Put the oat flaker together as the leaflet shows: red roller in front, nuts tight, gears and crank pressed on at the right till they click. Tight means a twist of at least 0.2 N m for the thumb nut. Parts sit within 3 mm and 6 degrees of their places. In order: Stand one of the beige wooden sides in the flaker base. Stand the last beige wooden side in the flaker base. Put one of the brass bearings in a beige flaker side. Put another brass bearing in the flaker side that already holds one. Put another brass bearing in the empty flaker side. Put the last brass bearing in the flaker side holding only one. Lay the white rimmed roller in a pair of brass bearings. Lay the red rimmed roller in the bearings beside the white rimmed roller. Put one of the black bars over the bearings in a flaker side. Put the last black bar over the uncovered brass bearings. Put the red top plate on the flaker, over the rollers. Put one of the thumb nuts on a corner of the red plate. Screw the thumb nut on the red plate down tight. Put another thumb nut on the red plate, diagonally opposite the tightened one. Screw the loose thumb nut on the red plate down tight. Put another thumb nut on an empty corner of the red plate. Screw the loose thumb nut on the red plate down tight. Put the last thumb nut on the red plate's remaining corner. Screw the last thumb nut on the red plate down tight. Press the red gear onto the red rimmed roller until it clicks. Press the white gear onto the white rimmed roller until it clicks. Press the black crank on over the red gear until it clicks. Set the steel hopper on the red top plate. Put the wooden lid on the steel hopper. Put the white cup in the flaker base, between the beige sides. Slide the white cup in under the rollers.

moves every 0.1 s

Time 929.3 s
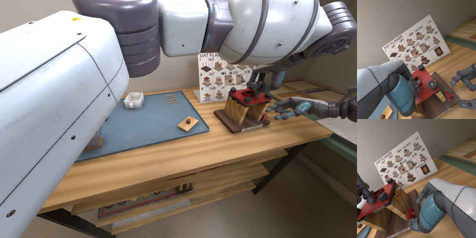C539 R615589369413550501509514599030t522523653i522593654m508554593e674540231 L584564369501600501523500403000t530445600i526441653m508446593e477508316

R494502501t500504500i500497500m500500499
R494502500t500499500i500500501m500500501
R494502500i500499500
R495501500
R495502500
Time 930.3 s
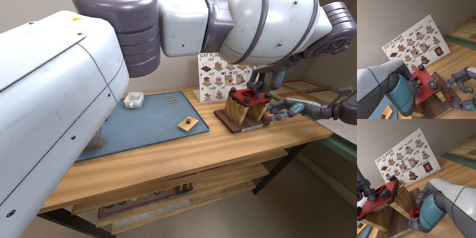C539 R609591369413550501509514599029t521524653i522592654m509554593e674541232 L584564369501600501523500403000t530446600i526441653m508446593e477508316

R495504500
R495503500
R496503500
R496502500
R497501500
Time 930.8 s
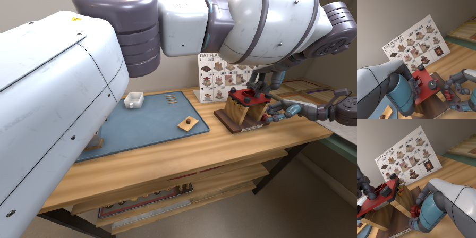C539 R607592369413550501509514599029t521524653i522592654m509554593e674541233 L584564369501600501523500403000t530445600i526441653m508446593e477508316

hold
hold
hold
hold
hold
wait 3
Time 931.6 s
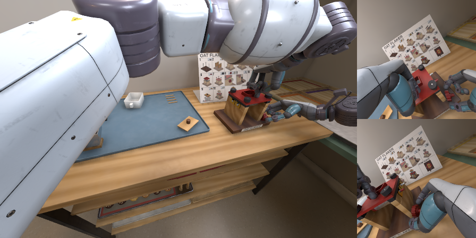C539 R607592369413550501509514599029t521524653i522592654m509554593e674541233 L584564369501600501523500403000t530446600i526441653m508446593e477508316

hold
hold
hold
R500501500t500504500i500497500m500500499
Rt500502500i500499500m500500501
R500502500i500499500m499500500
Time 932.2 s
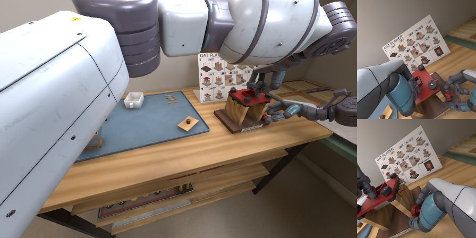C539 R607593369413550501509514599026t522526653i522591654m509554592e674541233 L584564369501600501523500403000t530445600i526441653m508446593e477508316

R501502500t500499500m500500501
Rt500501500i500499500
Rt500505499i500495499m500500498
Rt500509499i501491499m500499496
Rt500499500i500501500m500500499
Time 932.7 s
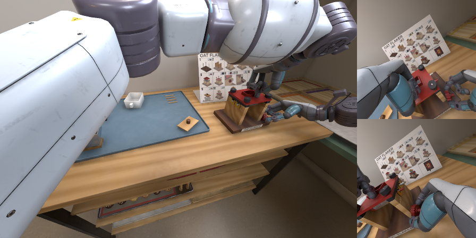C539 R607593369413550501509514599020t522530652i523586654m508554591e674541233 L584564369501600501523500403000t530446600i526440654m508446593e477508316

Rm500500502
Ri499505501
hold
hold
hold
Rt500503500i500497500
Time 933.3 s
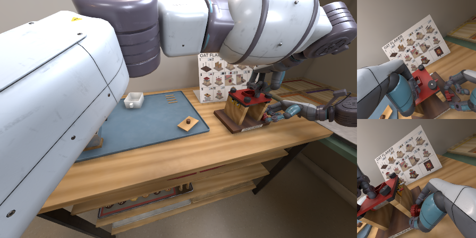C539 R607593369413550501509514599026t522526653i522590655m508554593e674541233 L584564369501600501523500403000t530445600i526441653m508446593e477508316

Rt500505500i501495500
Ri501495500
Rt500504500i501495500
Rt499503500i500495500
Rt500503500i500495500
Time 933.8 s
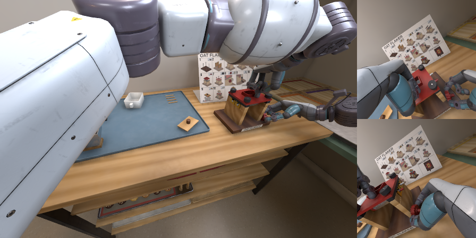C539 R607593369413550501509514599017t522531653i523584655m508554593e674541233 L584564369501600501523500403000t530445600i526441653m508446593e477508316

Rt500499500i500499500
Rt500505499i500495499m500500498
Rt500501500i500498500m500500499
Rt500499500
Rt500503500i500496499
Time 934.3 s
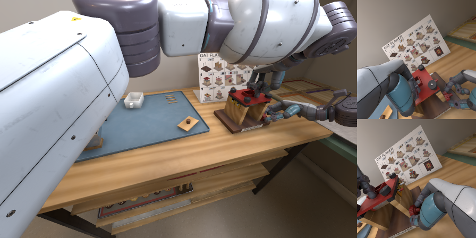C539 R607593369413550501509514599016t521532653i523581655m509554592e674541233 L584564369501600501523500403000t529446600i526439654m508446593e477508316

Rt501508499i501492498m500500497
Rt500502500i500497500m500500501
Ri500501500
Rt500503499i500498499m500500501
Rt500507499i501494499m500499496
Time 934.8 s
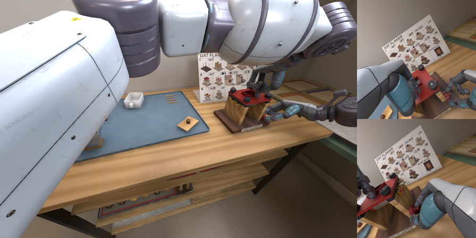C539 R607593369413550501509514599011t522534653i524578654m509554593e674541233 L584564369501600501523500403000t530446600i526440654m508446593e477508316

hold
Rm500500496
R498501500t500505499i500495499m500500496
Rm500500496 L500500500
R497502500t501505499m500500496
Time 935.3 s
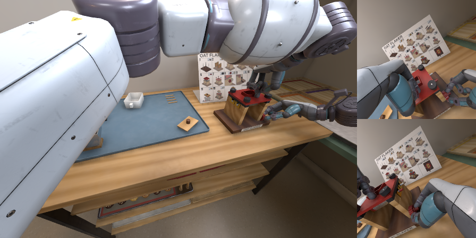C539 R607593369413550501509514599003t521540652i524573654m509554586e674541233 L584564369501600501523501403000t530445600i526441653m508446593e477508316

R498500500i501495499m500500496
R499498500m500500496
R500496501m500500496
R500496502t501504500m500501497
R501495501i500495499
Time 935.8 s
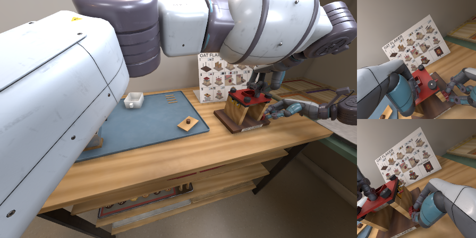C539 R608591369413550501509514599000t521543652i525570654m509554580e674541233 L584564369501600501523501403000t530445600i526441653m508446593e477508316

R501496501t501501500i500499499m500501499
R501496500t501502500i500498500m500501501
hold
R501499500t499497502i499504502m499499514
Rt499500501i500501501
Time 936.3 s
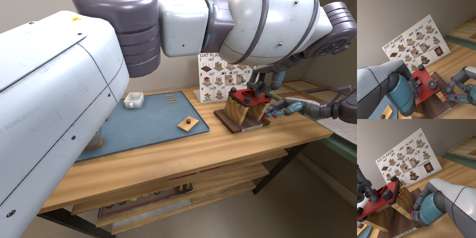C539 R609590369413550501509514599000t522544652i525569654m509555583e674541232 L584564369501600501523500403000t530445600i526441653m508446593e477508316

R500500500t499502501i500498501
Rt500505500
Rt500505500i500495500
Rt500505500
Rt500503500
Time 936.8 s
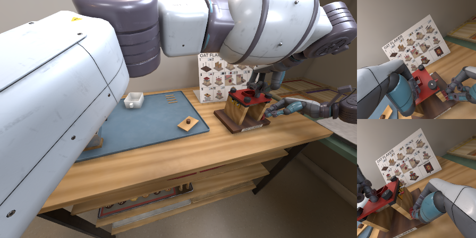C539 R609590369413550501509514599000t521548653i525567655m508554593e674541232 L584564369501600501523500403000t530445600i526441653m508446593e477508316

Rt500504499i501495499m500500499
R501500501500499500500t501507497i502491497m500499496
R503499502500498501500
R505498502499496502500t501506498m500500496
R507499502499495502500t501504499i500495499m500500496
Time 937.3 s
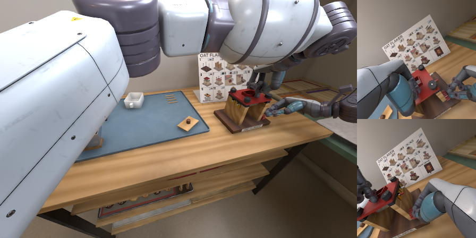C539 R610589370413548498505515599000t521551652i526563654m508554589e674542234 L584564369501600501523500403000t530445600i526441653m508446593e477508316

R507499503499494503500t501505499i500495499m500500496
R505499504499493503500
R503500504499493503500t501500500i500500499m500500502
R503501504499493503500t501499500i499505501m500500506
R502502504499493504500t501495500i498513502m500501507
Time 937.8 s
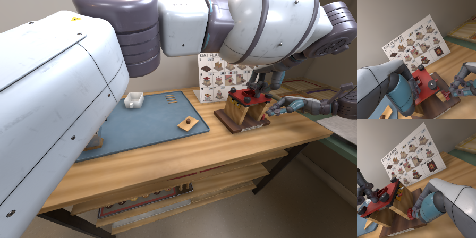C539 R612589371411544486493516598000t520548653i526561654m508553588e673546240 L584564368501600501523501403000t530445600i526442653m508446593e477508316

R502503504499492504500t501501500i499507501
R501504503499492504500t501498500i499509501
R501505503499493503500t500501500i500502499
R500505504499493503500t500498500i499506500
R500505504499493503500t500501500i500501499
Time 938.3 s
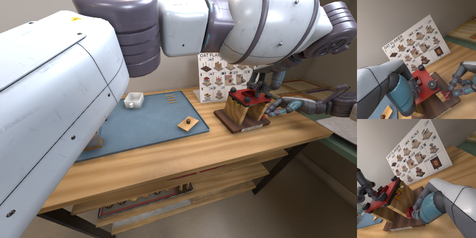C539 R613591372411538474479517596000t521547653i525568655m508555593e670552249 L584564369501600501523501403000t530445600i526442653m508446593e477508316

R500506503499494503500t500497500i499505500
R500505502499495502500t500494500i499506500
R500504502499496502500t500491500i499509500
R500503502t500491500i499509500
hold
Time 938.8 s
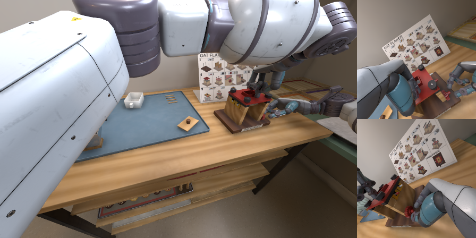C539 R613593373412533466470517594007t521539653i523577655m508555593e668556255 L584564369501600501523501403000t530445600i526442653m508446593e477508316

hold
hold
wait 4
Rt500501500i500499500
hold
R499501501
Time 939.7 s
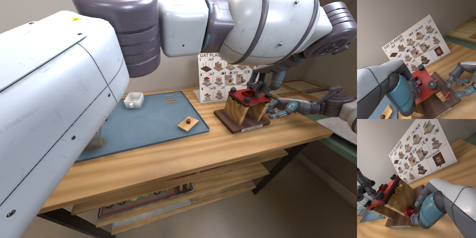C539 R613593373412534466470518594011t521536653i523580655m508555593e668556255 L584564369501600501523500403000t530445600i526442653m508446593e477508316

R498501501t501505499i501496499m500500498
R497501500t500502500i500498500m500499500
R497501499t500502499i500497499m500500499
R497502499t500504499i500495499m500500496
R496501499t500498500i500501500m500500501
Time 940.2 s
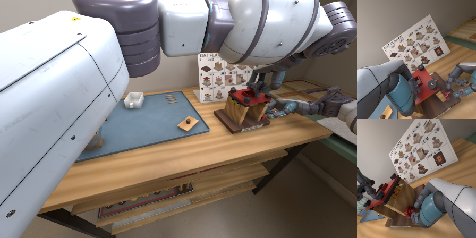C539 R611594373412534466470517594004t521541652i524575654m509555590e668556255 L584564368501600501523500403000t530445600i526441653m508446593e477508316

R496501499t500501500i500499500m500500501
R497500499t500503499i500497499m500500497
R498500499m500500496
R497500499m500500496
R496501499t500502500i500499500m500500496
